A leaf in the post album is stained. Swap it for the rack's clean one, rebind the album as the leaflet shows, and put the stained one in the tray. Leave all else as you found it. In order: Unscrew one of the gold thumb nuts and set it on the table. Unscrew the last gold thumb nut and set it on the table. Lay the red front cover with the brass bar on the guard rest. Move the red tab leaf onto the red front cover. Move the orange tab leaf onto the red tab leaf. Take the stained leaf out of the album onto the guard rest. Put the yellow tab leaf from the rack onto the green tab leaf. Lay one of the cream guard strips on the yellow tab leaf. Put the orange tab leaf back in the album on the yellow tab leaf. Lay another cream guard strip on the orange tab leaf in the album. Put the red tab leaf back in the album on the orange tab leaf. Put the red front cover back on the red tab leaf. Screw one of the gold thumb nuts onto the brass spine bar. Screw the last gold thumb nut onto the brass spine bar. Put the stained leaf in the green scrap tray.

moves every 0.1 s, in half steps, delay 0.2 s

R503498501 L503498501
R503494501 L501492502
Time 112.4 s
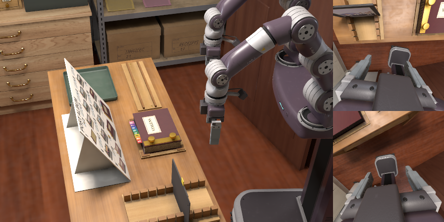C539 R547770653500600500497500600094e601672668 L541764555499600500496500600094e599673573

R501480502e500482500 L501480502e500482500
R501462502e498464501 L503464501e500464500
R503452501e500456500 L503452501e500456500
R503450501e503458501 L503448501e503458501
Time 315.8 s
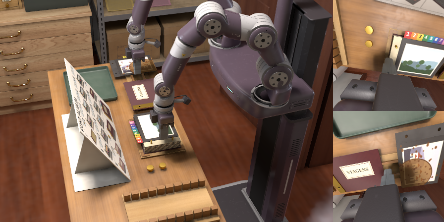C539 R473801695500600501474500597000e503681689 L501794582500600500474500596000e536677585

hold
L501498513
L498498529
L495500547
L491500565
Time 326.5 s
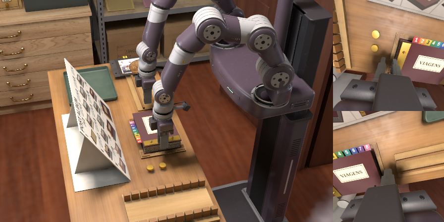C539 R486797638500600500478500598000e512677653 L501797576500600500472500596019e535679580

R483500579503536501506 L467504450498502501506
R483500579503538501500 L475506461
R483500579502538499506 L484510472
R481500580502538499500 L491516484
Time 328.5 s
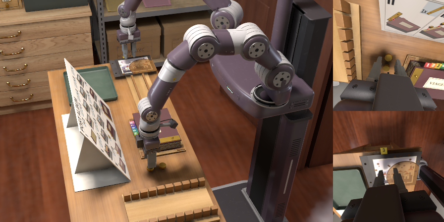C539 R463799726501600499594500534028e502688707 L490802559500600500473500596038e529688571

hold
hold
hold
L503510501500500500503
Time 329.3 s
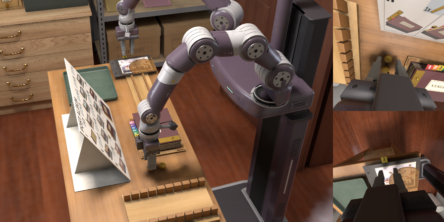C539 R462799731500600500596500527028e502689710 L490805559500600500473500596041e528690571

L503522498
L503512501
hold
L502498499
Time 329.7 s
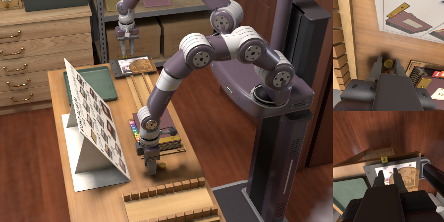C539 R462799731500600500596500527028e502689710 L490811559501600500473500596036e526695570

L503498498501500502492
hold
L502498499500500500492
hold
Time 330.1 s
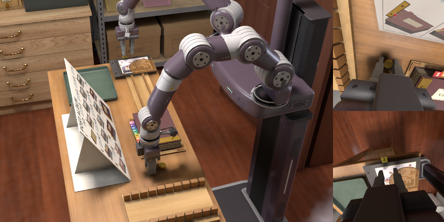C539 R462799731500600500596500527028e502689710 L490811559500600500473500596028e526695570

L502498499500500500492
hold
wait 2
L503486501
L501472502
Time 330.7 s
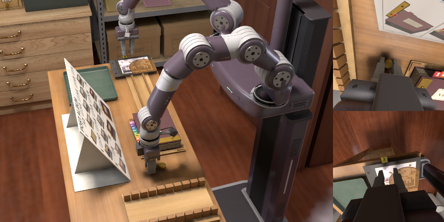C539 R462799731500600500596500527028e502689710 L490811559500600500473500596023e526695570

L501454506
L503442510
L504442519
L502450529
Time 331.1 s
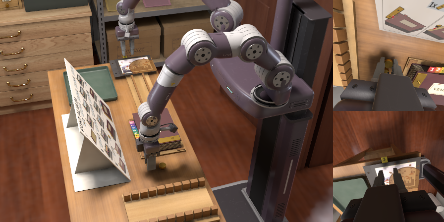C539 R462799731500600500596500527028e502689710 L489805560500600500473500596023e528691571

L503464542
L506478554
L505488562
L506496563
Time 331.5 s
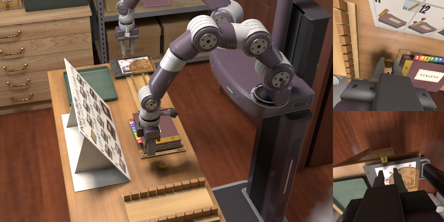C539 R462799731500600500596500527028e502689710 L490795567500600500473500596023e531682576

L505500553
L505502536
L504506519
L501510506
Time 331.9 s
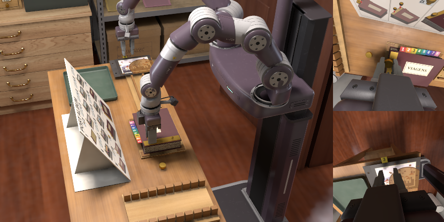C539 R462799731500600500596500527028e502689709 L490793580500600499473501596023e532681584

L501508502
hold
hold
hold
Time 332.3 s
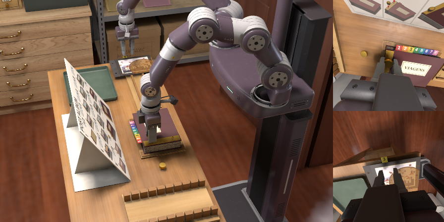C539 R462799731500600500596500527028e502689709 L490795583500600500473500596023e531682585

L503502498
L503506498
L503506498
L502506499
L502504499
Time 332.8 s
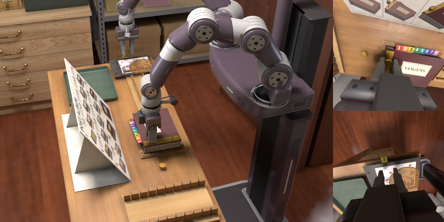C539 R462799731500600500596500527028e502689709 L490796583500600500473500596023e531682585

hold
hold
L503500498500544500500
L503500498500586500500
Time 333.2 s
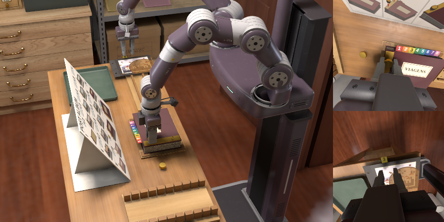C539 R462799731500600500596500527028e502689709 L490797583500600500473500596023e530683585

L502500499500598500500
L502500499501602502500
L502500499501600502500
L502500499500602500500
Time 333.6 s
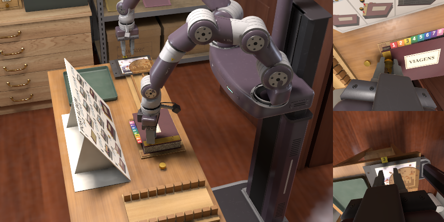C539 R462799731500600500596500527028e502689709 L490797583500600500515500599023e530683585

L502500499500600500500
L504500500502600499500
L504500500502600499500
L504500500502602499500
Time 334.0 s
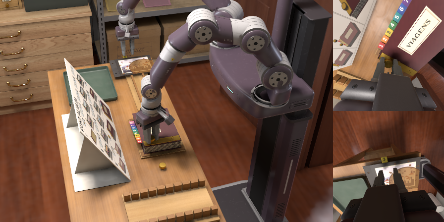C539 R462799731500600500596500527028e502689709 L490797583500600500581500559023e530683585

L504500500502602499500
L504500500502600499500
L504500500500600500500
L504500500500600500500
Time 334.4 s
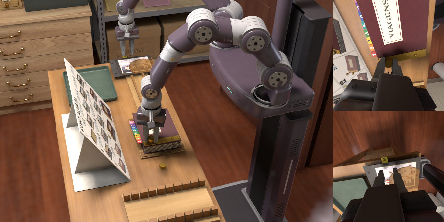C539 R462799731500600500596500527028e502689709 L490797583500600500599500485023e530683585

L504500500502600499500
L504500500502592499500
L504500500500558500500
hold
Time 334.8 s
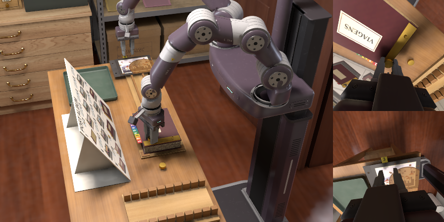C539 R462799731500600500596500527028e502689709 L490797583500600500552500414023e530683585

hold
L503500498502500499500
hold
hold
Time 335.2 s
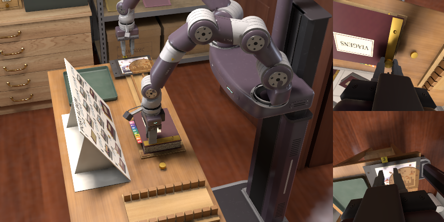C539 R462799731500600500596500527028e502689709 L490797583499600500528500404023e530683586

L503500498500498500514
L503500498500498500510
L502500499500500500500
hold
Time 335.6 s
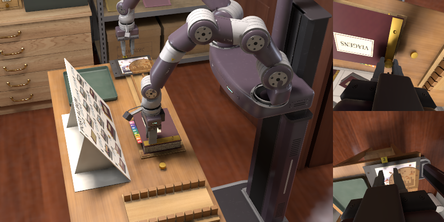C539 R462799731500600500596500527028e502689709 L491797583500600500528500404037e530683585

R503498501 L502498499500492500500
L502496499500454500500
L502498499500414500500
L502498499500396500500
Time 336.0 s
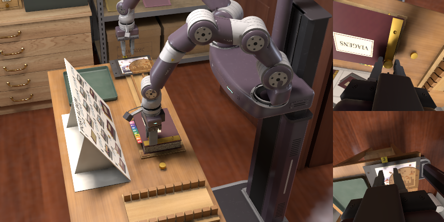C539 R462799731500600500596500527028e502689710 L491798583500600500529500404033e530683585

L502498499498392501500
L502498499498392501500
L504498500500392500500
L503498498500394500500
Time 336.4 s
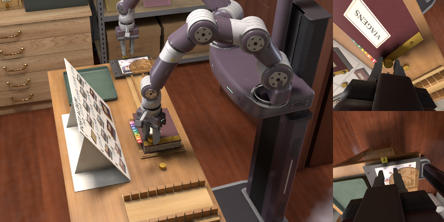C539 R462799731500600500596500527028e502689710 L490797583500600500587500450033e530683585

L502500499500392500500
L502500499500394500500
L502498499500394500500
L502498499500392500500
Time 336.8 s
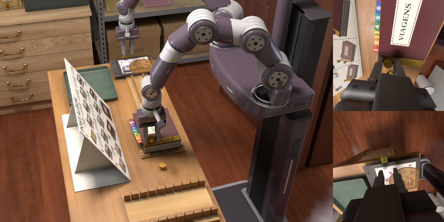C539 R462799731500600500596500527028e502689710 L490798583500600500595500531033e530683585

L503498498500392500500
L503498498499394498500
L502498499499392498500
L502500499498392501500
